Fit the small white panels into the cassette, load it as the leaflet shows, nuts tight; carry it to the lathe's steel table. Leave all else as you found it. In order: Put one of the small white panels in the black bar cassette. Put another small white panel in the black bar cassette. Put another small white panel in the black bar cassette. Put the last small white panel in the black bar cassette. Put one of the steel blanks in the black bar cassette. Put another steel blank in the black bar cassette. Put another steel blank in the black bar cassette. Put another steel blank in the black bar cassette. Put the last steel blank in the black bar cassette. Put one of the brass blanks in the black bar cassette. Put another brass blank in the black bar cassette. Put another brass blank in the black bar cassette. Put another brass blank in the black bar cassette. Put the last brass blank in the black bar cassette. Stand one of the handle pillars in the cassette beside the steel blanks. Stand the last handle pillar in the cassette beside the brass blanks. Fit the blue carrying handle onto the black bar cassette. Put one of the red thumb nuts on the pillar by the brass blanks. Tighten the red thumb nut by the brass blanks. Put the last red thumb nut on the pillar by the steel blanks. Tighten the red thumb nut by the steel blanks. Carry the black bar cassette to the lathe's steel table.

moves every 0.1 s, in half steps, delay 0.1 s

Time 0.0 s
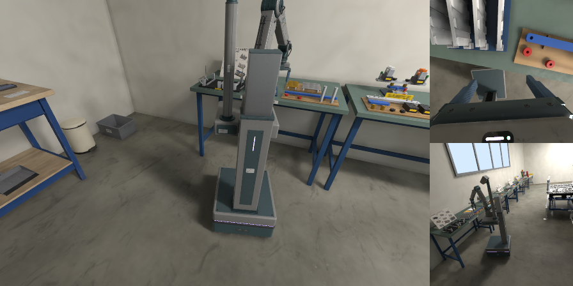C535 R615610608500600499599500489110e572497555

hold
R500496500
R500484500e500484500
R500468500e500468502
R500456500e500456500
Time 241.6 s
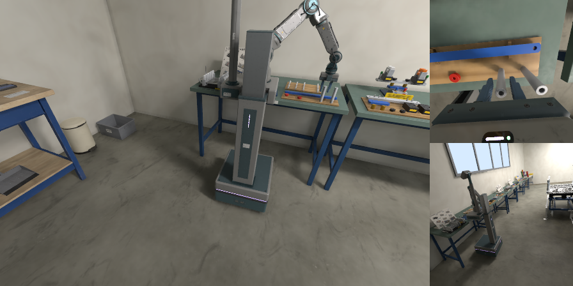C535 R695623589499600499592500460036e641497610

hold
R500500500500500500464
hold
hold
hold
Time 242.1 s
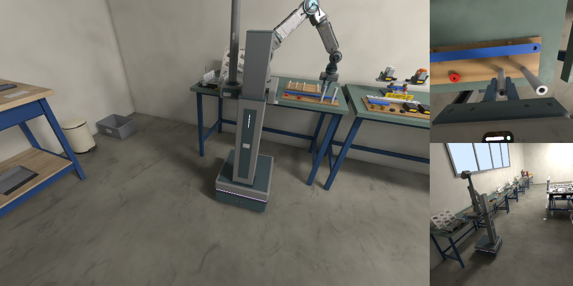C535 R695623589499600499592500460019e641497610

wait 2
R502472500
R502442500
R498414500
R496398500
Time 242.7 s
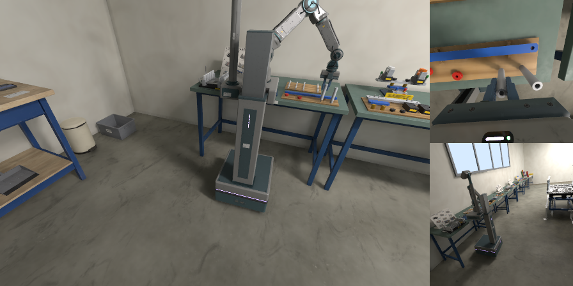C535 R695617589499600499592501460019e638494609

R492388503e438448501
R486388505
R469398516500496500500
R450410528500492500500
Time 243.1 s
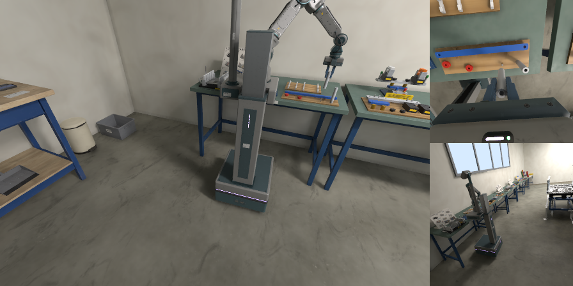C535 R693595590500600499592500460019e625483609

R421430546498484500500
R400452560498476502500
R386478565500472502500
R382494565500474502500
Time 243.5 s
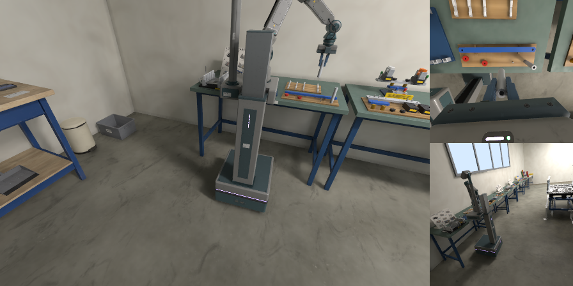C535 R679579599500600499596499471019e606471605

R381500567500476500500
R381500569500476500500
R383500569500474502500
R387500571500474502500
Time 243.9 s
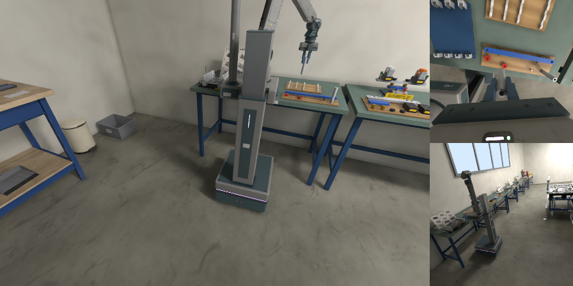C535 R654579613501600499599499489019e588465595

R389502572500476502500
R391504570500476502500
R389502568502476502500
R385498567502476502500
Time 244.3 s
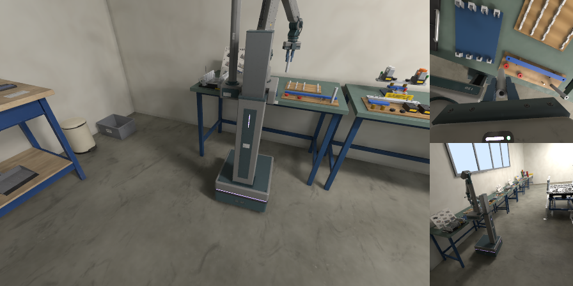C535 R631579628501600498600500507019e580463586

R380496565500476502500
R380498565500476502500
R384498565500476502500
R386498563500476502500
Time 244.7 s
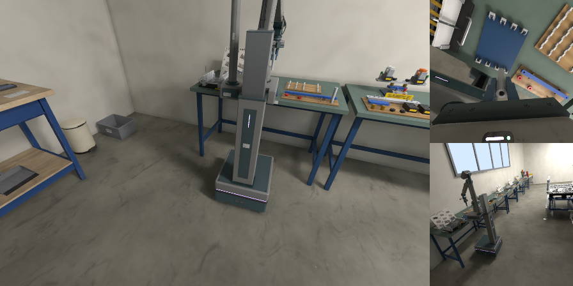C535 R607579642501600498597500524019e576463583

R386500563500476502500
R394500558502478502500
R433502537502486502500
R475500514500494502500
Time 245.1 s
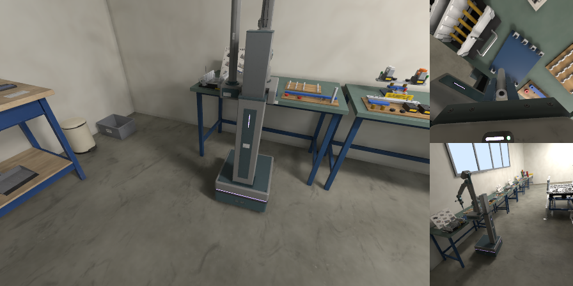C535 R584579654501600499591500541019e574463589

hold
hold
R500500502
hold
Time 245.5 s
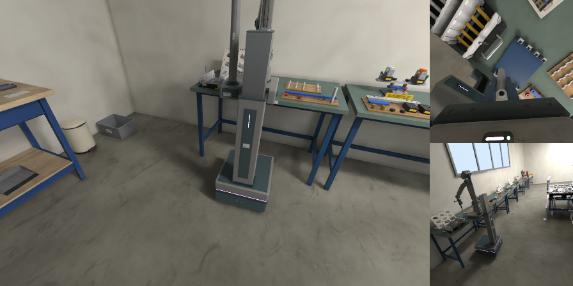C535 R581579656500600499590500543019e574463590

R475498514500494500500
R429496537500486500500
R392496552500478500500
R380496555500476500500
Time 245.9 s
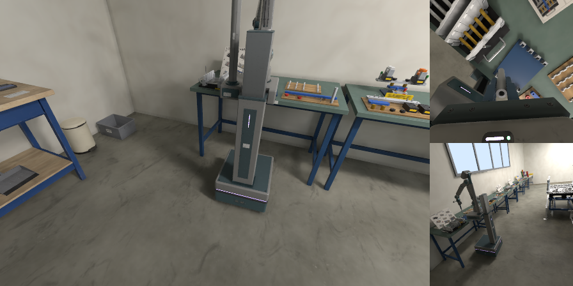C535 R574578660500600499588500547019e573463593

R380496553500476500500
R378500553502476502500
R376504553500476502500
R376506553500476502500e453524566
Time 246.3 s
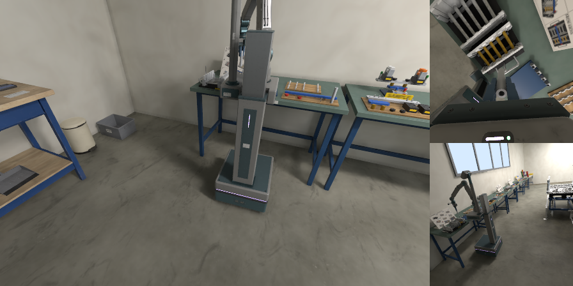C535 R549578671501600499578500562019e568466605

R375504551500474500500
R375500549502474500500
R379498551502476502500
R382500555500476502500
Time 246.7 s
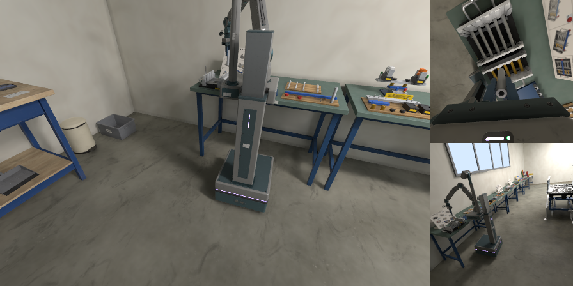C535 R523579683502600499566500575019e557472619

R382502555500476500500
R380502555502476500500
R383500549502478502500
R391498544500478502500
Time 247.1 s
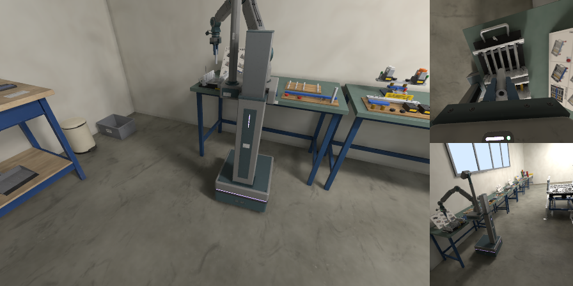C535 R498579695502600499551500586019e545482633

R414506534500482502500
R447518522502490500500
R477520510502496500500
R494510502
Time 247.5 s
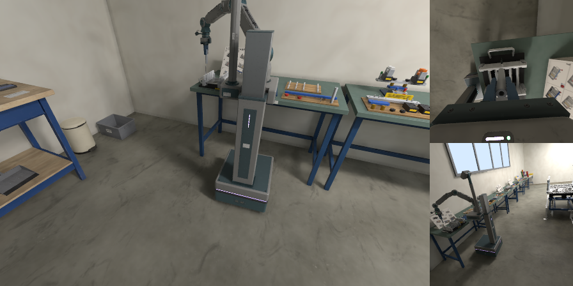C535 R480581702502600499540500591019e535494641

hold
hold
hold
hold
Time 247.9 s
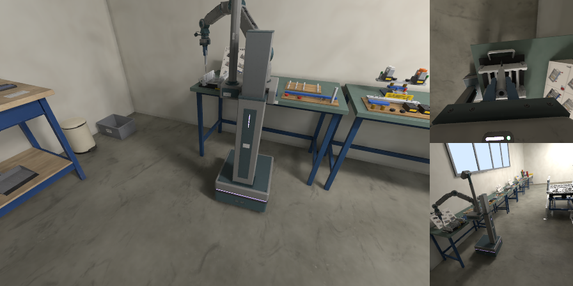C535 R479582703501600500540500592019e534495642

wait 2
R500502502
R498506504
R498508506
R498510504
R500510504
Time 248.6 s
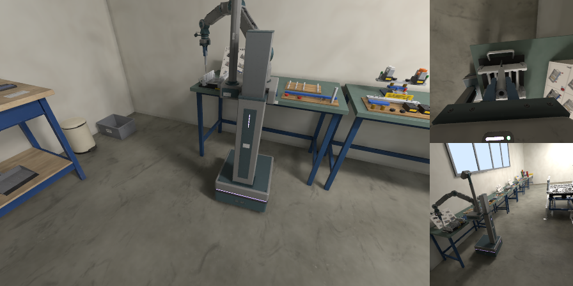C535 R478583703502600500540500592019e534496642

R502510502
R502510502
R502512502500500500500
R502510502
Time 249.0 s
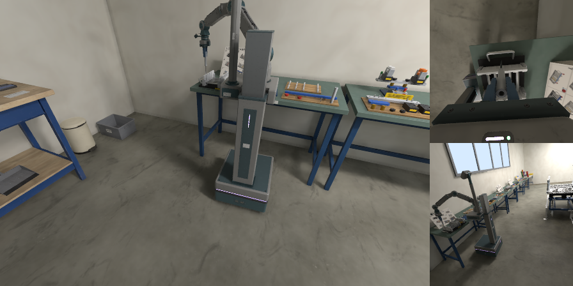C535 R478585704501600499540500592019e533497643

R502510502
R502510500
R500510500
R502510500
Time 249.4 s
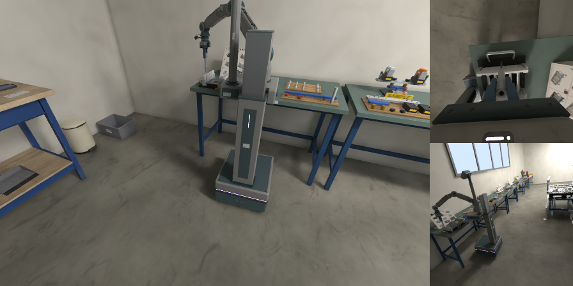C535 R478588704501600499540501592019e533498644

R502512500
R502512502
R502510502
hold
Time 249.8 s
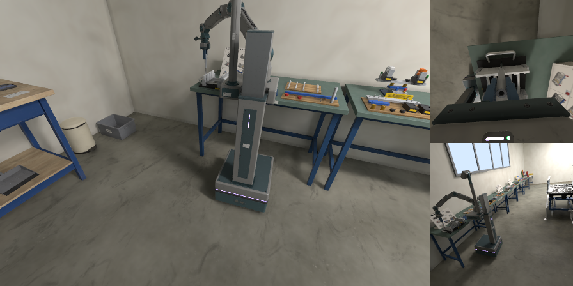C535 R478590704501600499540501592019e533498644

hold
hold
R502522500
R504546500
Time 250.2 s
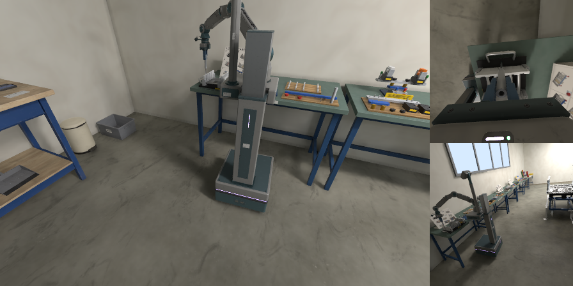C535 R478591704501600499540501592019e533499645

R502566504
R500574506
R502582504
R504580504
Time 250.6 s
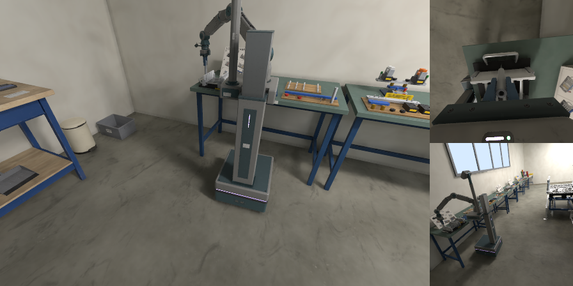C535 R478605704501600499540501592019e531504648

R504566500
R504550498
R504538498
R504528498
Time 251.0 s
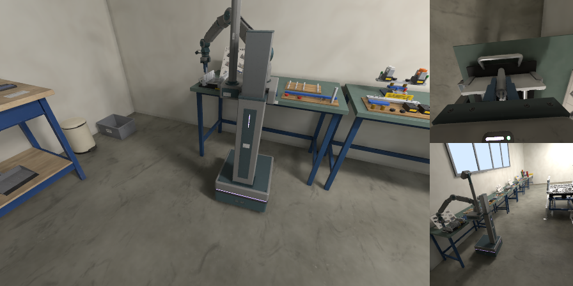C535 R478618703501600500540500592019e528510651

R504516500
hold
hold
R504500500
R502498500500500500500
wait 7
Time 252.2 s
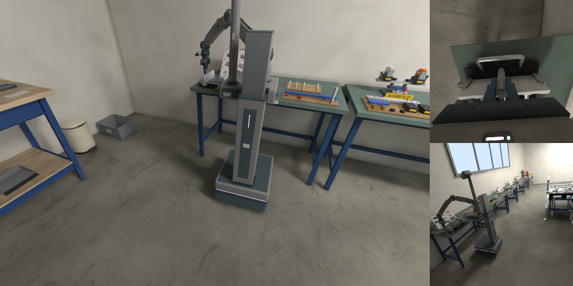C535 R478621703501600500540500592019e527512652

R500498500500500500517
R500500500
hold
hold
hold
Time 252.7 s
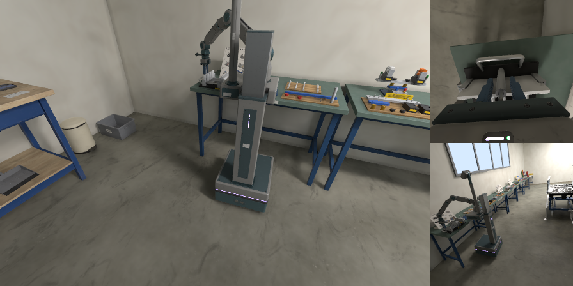C535 R478621704501600499540500592036e527512652

R502482500
R504456502
R504426502
R504406502
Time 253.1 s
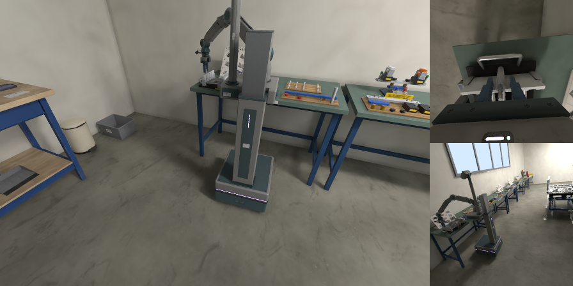C535 R479615704501600500540500592036e528510651

R521408492500504500500
R551426480498508500500
R586454468498514500500
R611480462500520500500
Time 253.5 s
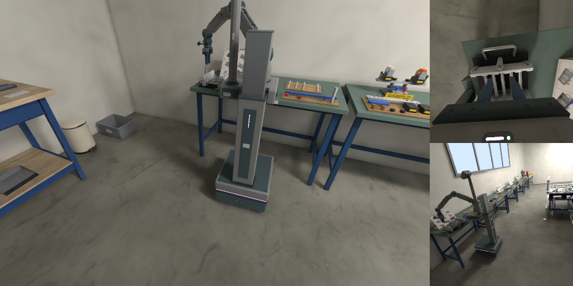C535 R486598701501600499543500590036e535498645

R623496457500522498500
R625500455500522498500
R627502457500522500500
R629502454498522500500
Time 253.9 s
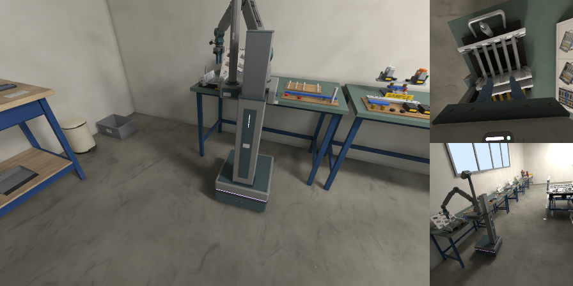C535 R511597692501600500557500582036e548484637

R627500453498522500500
R625498451500522498500
R625498451500524498500
R625498451498524500500
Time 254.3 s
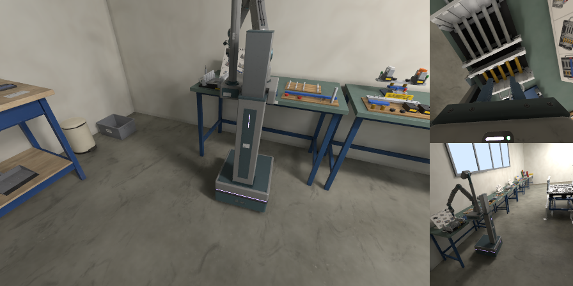C535 R538597681501600500570500572036e560475627

R625500453498522500500
R625500453500522498500
R625500451500522498500
R622498447500522500500
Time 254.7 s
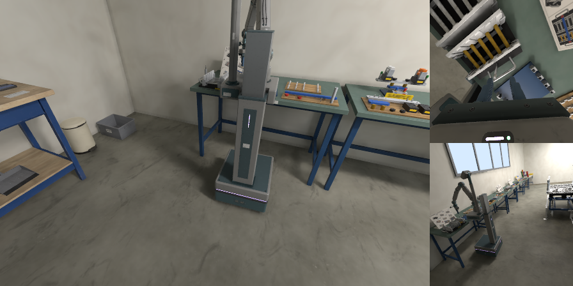C535 R564597671501600499581500559036e570470618

R620500443500522500500
R618504443500522498500
R614504441498522498500
R610502442498522500500
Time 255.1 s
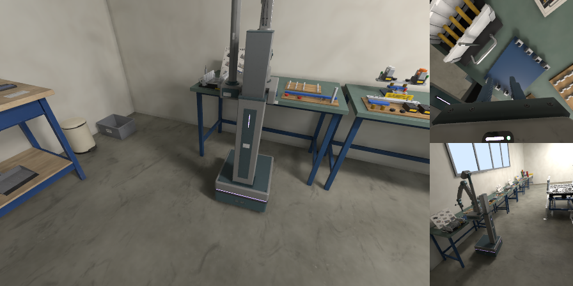C535 R589597658500600499589500545036e577467610

R579498456500518500500
R537498479
hold
hold
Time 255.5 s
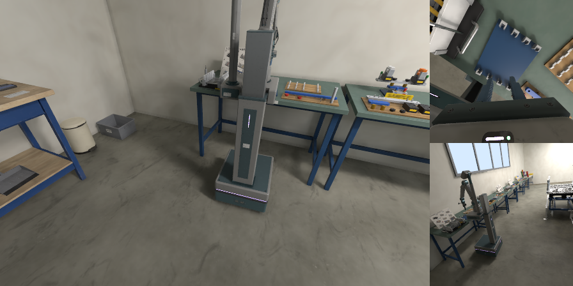C535 R602597651500600499593500536036e582466605

R510500497500502498500
R552502476500510500500
R595502453500518500500
R616502439500522500500
